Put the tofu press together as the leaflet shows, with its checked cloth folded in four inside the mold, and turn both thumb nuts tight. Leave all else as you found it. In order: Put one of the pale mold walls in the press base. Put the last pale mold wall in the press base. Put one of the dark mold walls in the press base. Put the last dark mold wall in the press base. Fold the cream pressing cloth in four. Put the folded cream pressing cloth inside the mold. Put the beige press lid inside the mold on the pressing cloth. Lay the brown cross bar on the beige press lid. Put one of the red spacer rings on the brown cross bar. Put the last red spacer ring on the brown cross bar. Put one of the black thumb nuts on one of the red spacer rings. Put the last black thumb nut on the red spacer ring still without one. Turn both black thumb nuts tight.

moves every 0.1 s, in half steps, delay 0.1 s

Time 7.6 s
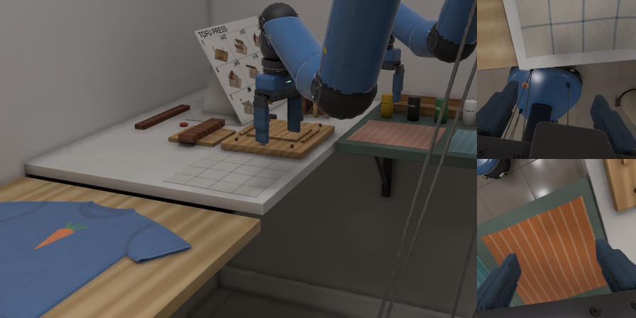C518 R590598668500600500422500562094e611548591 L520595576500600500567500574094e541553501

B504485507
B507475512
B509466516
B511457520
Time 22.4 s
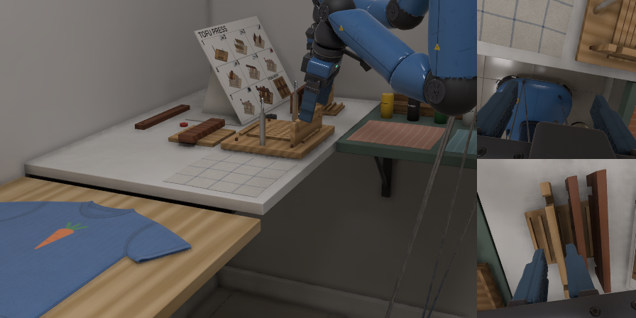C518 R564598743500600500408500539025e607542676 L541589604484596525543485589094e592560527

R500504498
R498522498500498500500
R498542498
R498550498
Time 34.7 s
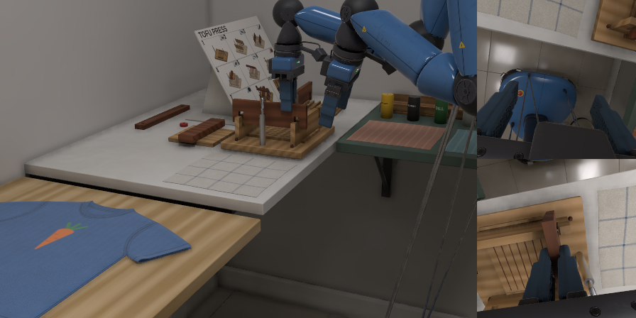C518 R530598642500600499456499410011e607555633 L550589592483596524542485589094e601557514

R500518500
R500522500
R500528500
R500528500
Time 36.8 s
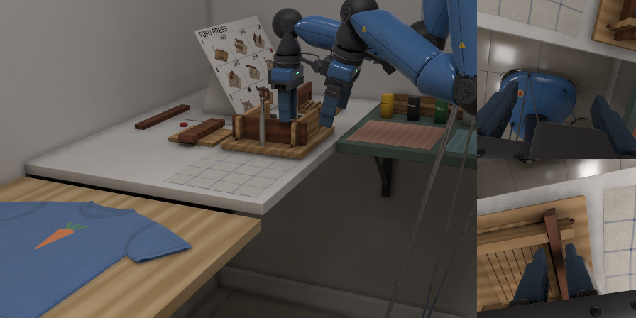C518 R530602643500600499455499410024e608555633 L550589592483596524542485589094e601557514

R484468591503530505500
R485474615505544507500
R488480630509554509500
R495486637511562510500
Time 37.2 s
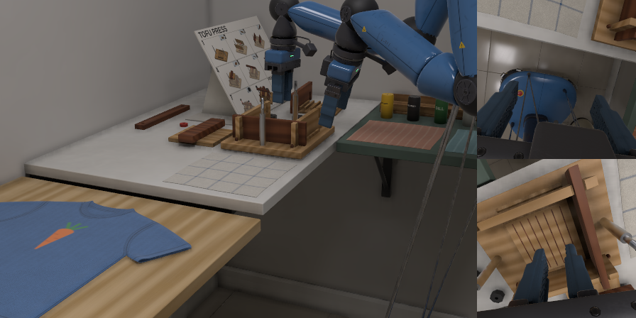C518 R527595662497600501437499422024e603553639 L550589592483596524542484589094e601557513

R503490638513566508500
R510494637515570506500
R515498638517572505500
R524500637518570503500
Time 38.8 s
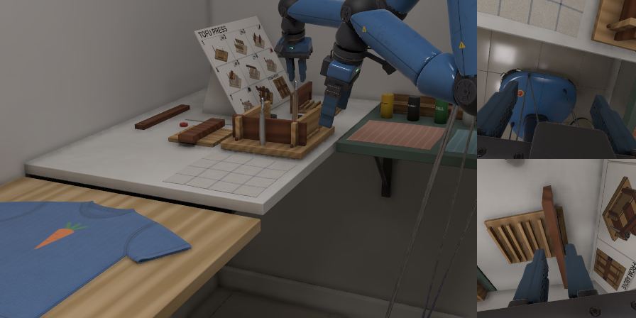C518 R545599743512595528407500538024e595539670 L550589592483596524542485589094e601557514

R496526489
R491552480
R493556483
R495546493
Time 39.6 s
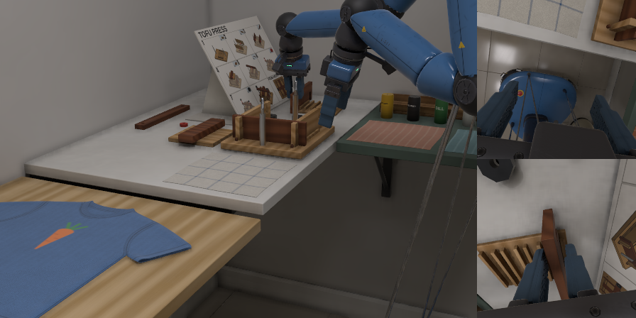C518 R543612740512595528407500538024e593538670 L550589592483596524542485589094e601557514

R500498500
R500500498500500500500
hold
hold
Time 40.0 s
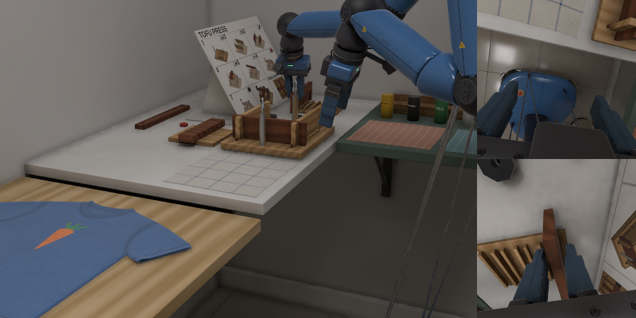C518 R543612740511595529407499537017e594539670 L550589592483596524542485589094e601557514

hold
hold
hold
R500500500500500500514
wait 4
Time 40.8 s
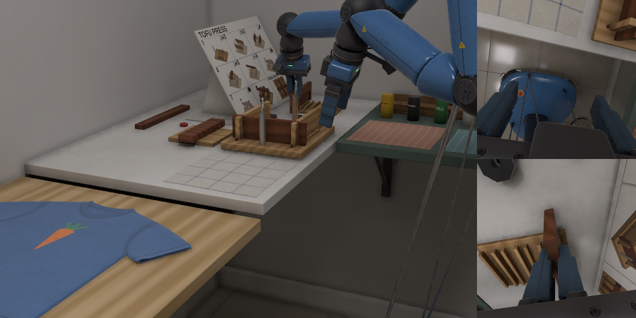C518 R543612740511595529407499537011e594539670 L550589592483596524542485589094e601557514

hold
R500488500
R500470500
R502460500
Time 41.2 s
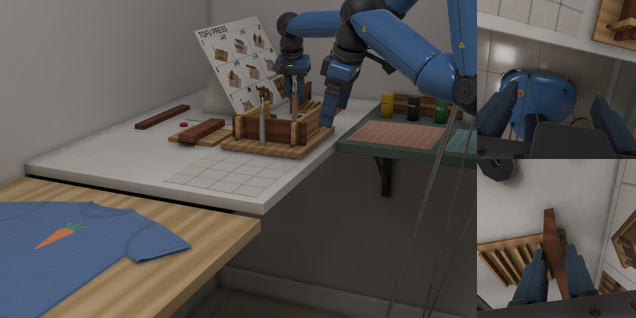C518 R543611740511595529407499537025e594539669 L550589592483596524542485589094e601557514

R503462505
R505466509
R504470515
R502478512
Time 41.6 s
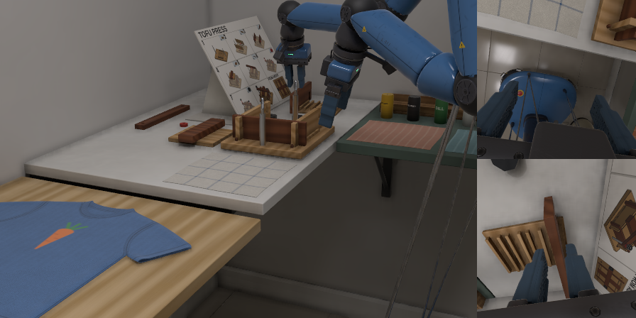C518 R544602741511595529407499537025e595540669 L550589592483596524542485589094e601557514

R501488506
hold
hold
hold
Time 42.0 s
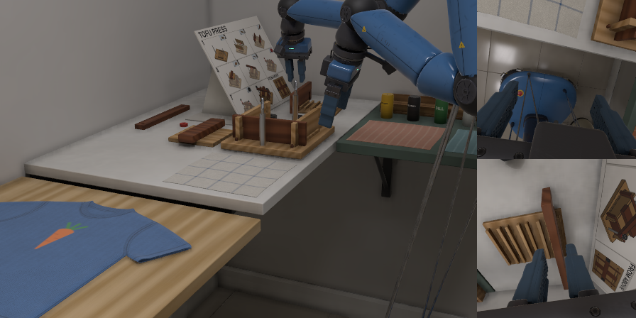C518 R544600743511595529407499537025e595539670 L550589592483596524542485589094e601557514

R502526500
R504552503
R502556500
R500544500
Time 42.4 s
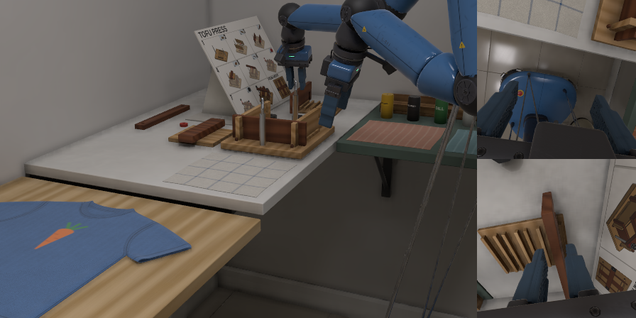C518 R545607743511595529407500537025e595539671 L550589592483596524542485589094e601557514

R500524498500500500500
hold
R500498500
R502500500500500500475
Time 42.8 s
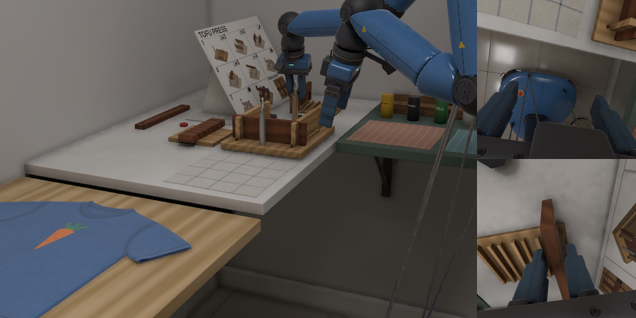C518 R544611743511595529407500537025e594538671 L550589592483596524542485589094e601557514

hold
R500500500
hold
hold
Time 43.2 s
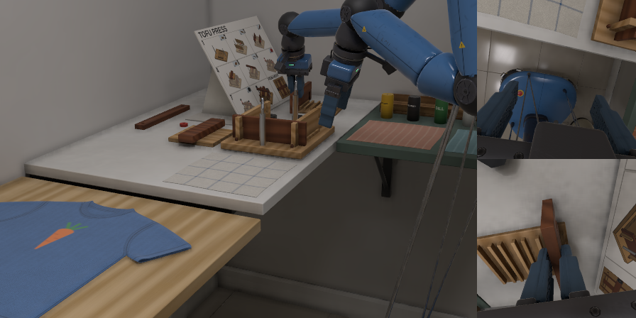C518 R545612743511595529407500537012e594538671 L550589592483596524542485589094e601557514

hold
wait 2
R502474498
R503450492500498500500
R501434478500490500500
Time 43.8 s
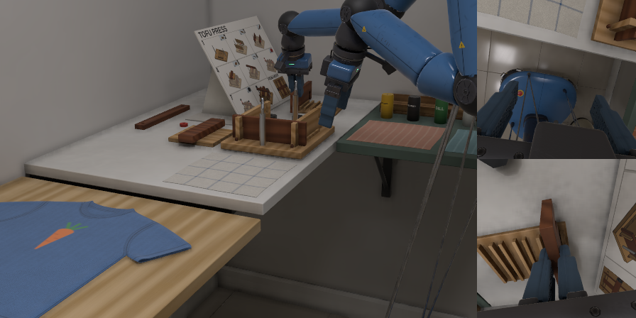C518 R545609743511595529407500537011e594538671 L550589592483596524542485589094e601557514

R500428460500476500500
R501424439500460498500
R502424423500444498500
R501428413500434500500
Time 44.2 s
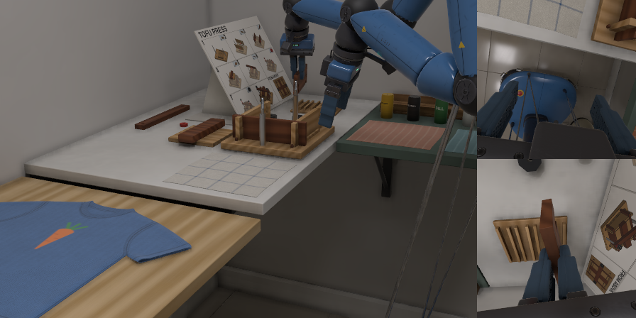C518 R545594734506595530402499520011e600546663 L550589592483596524542485589094e601557514

R500432407498426500500
R500438405498422498500
R499446403500422498500
R496456394500424498500
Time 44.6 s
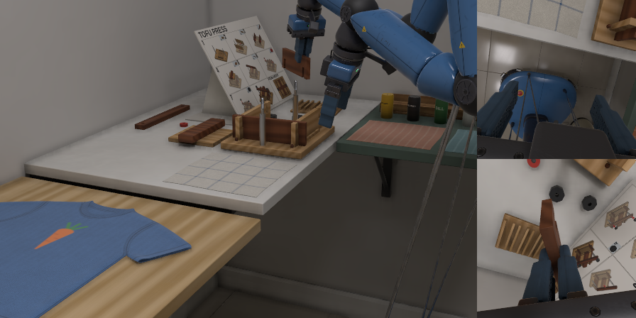C518 R545579714489595529406499466011e609553651 L550589592483596524542485589094e601557514

R495466384498424498500
R499490385498432500500
R503520397500444500500
R505554424500460500500
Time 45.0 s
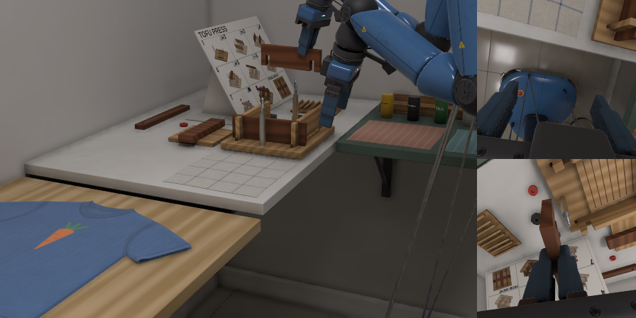C518 R544572690476595519438500421011e616557642 L550589592483596524542485589094e601557514

R504582450498478500500
R502582472498490500500
R502564486
R501536494
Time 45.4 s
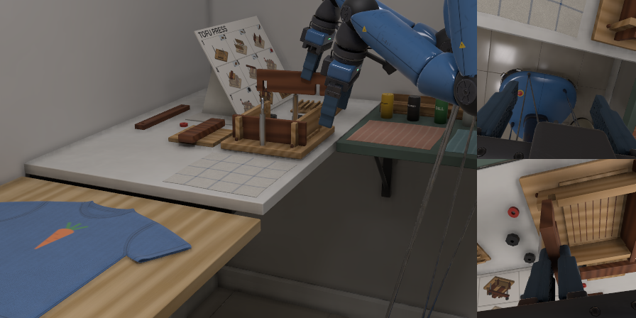C518 R545587678473595513455500410011e626559635 L550589592483596524542485589094e601557514

R500512498
hold
hold
R500506498
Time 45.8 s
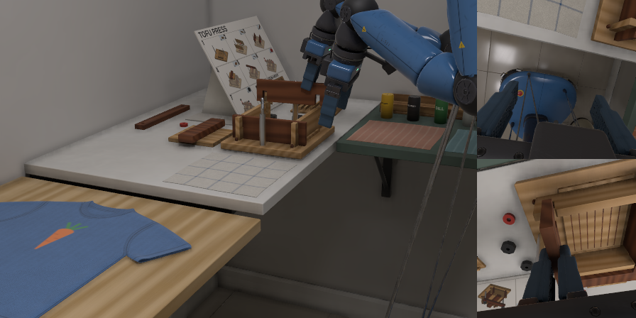C518 R545592677473595513456500410011e628559634 L550589592483596524542485589094e601557514

R500514498
R500520498
R500522498
R502524498
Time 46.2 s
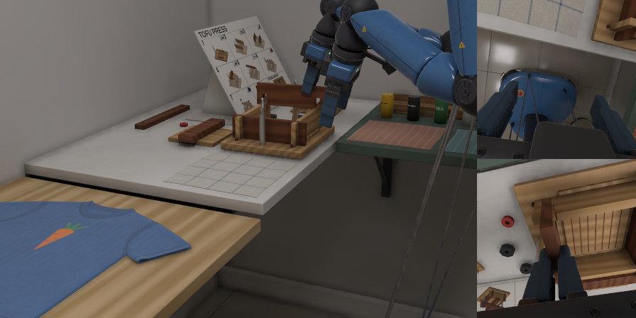C518 R545595677473595513456500410011e629560634 L550589592483596524542485589094e601557514

R500522500
R500518502
R500516502
R500522500
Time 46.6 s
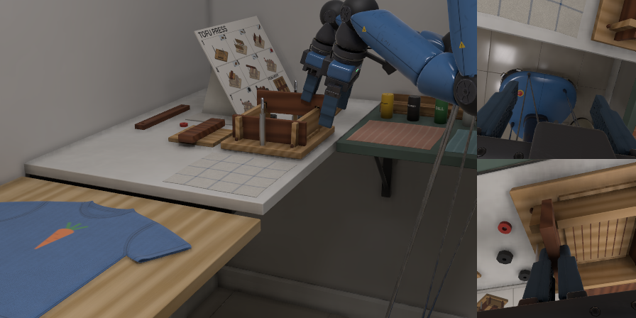C518 R545600677473595513456500410011e630560633 L550589592483596524542485589094e601557514

R500530498
R500528498
R500524498
R500516498
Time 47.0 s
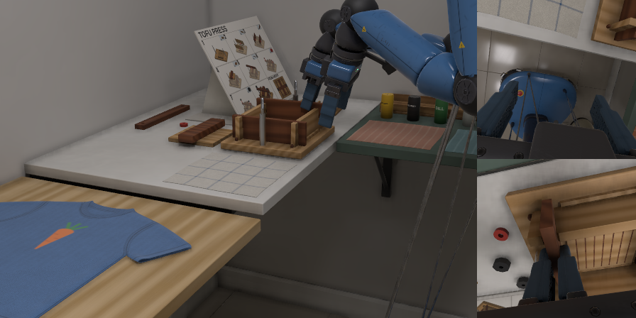C518 R545606677473595513456500410011e631560633 L550589592483596524542485589094e601557514

R502508498
hold
hold
hold
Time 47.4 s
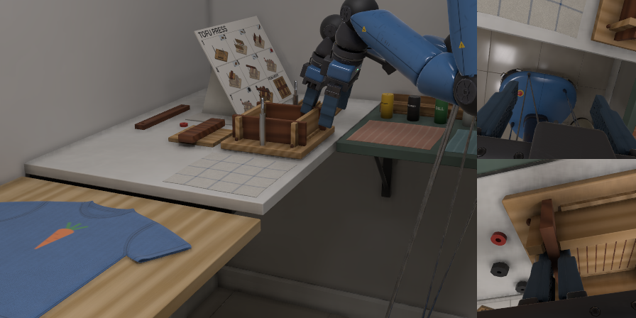C518 R545608677472595514456500410011e632560632 L550589592483596524542485589094e601557514

R500500500498500498514
R500500500498500498513
hold
hold
R500500500500500500500
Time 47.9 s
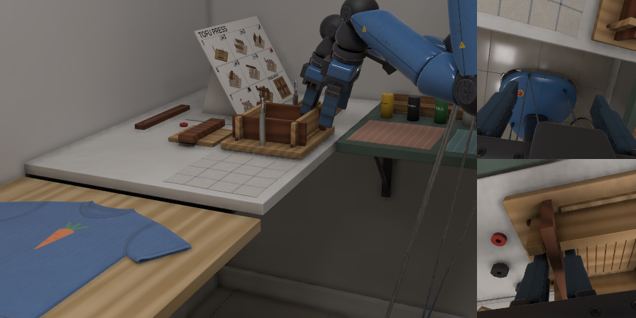C518 R545608677473595513456500410025e632560632 L550589592483596524542485589094e601557514

hold
R500486498 L490494498500504498460
R500460498 L470486499500510498460
R498444486500504500522 L442488493496522497460
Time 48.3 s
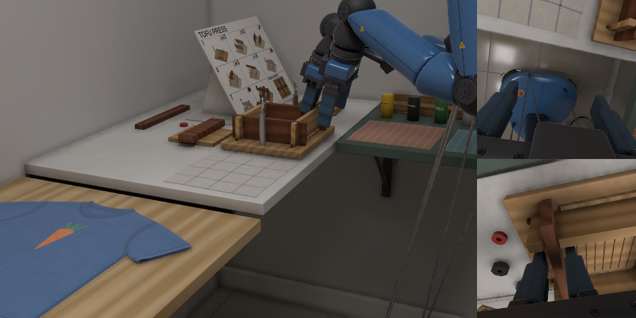C518 R545606676473595513456500410024e632560632 L548588592485596525544484588094e601557514

R495444465498512498500 L420502482492542497500
R490456436497528493500 L409512474488558496462
R484472405493552491500 L411518470488566498500
R478488389489570490500 L420522470488568500500
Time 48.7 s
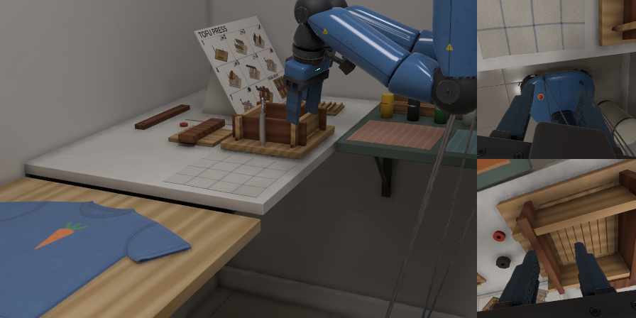C518 R544595666478596516441500419046e630560632 L530588588496597523572487568054e595560528

R470496392487578490500 L426522470486568502500
R462506401487580492500 L427522475485570504500
R455512410485580494500 L424522478487570504500
R443518421483580495500 L421522486487570506500
